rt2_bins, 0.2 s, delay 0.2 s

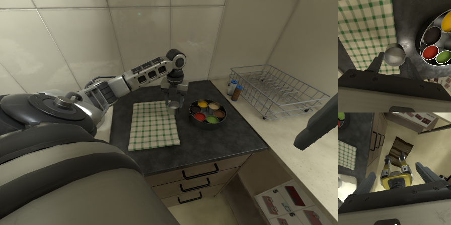R 276 -50 1238, 0 0 -100, 0 -100 0, 110. L 445 383 978, -1 0 -100, 54 -84 -1, 58. Base. Head 46 43. Camera 98 59 1363, 51 52 -68, 72 -70 0

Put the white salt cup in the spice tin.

0 128 128 128 128 128 128 0 153 111 127 129 127 124 129 128 128 128 128 128
